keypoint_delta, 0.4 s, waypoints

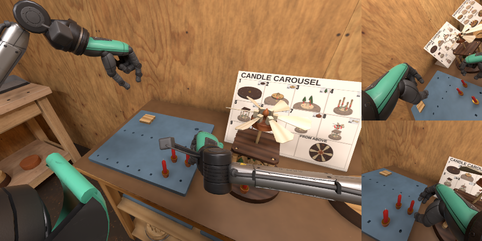R 20 383 355, -29 88 37, 35 -26 90, 32, tips 15 23 124, 24 70 125, 6 70 125, -10 40 66, -22 39 60. L -143 173 436, 20 97 16, -76 26 -59, 10, tips 15 -29 124, 15 -65 125, 7 -43 74, -10 -40 66, -22 -39 59. Base. Head 36 32. Camera 508, -3 58 81, 100 5 0

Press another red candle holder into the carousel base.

R497511548488495490471497486t500500500i501500500r500500500l500500500 L500500500496501497503499503t500500500i500500500m500499500r500500500l500500500 B500500500
